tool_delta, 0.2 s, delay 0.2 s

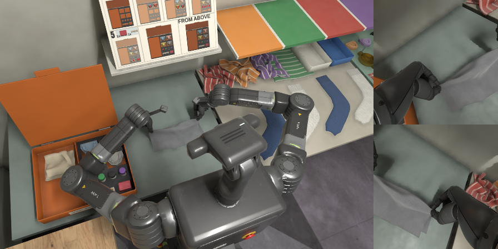R 121 1039 661, -10 94 -33, -40 27 88, 0, tips 15 39 123, 17 53 125, 7 45 63, -10 43 56, -22 42 51. L -89 1039 587, 25 95 -20, 26 -26 -93, 0, tips 16 -38 123, 17 -53 124, 6 -45 63, -10 -43 56, -22 -42 51. Base. Camera 1901, 6 86 51, 100 -7 0

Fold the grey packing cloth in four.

R496521510505501501500t501508497i501492497m500499501r499499500l500500500 L498479511495500499500t500491497i501508497m500500501r500500500l501501501 B500500500
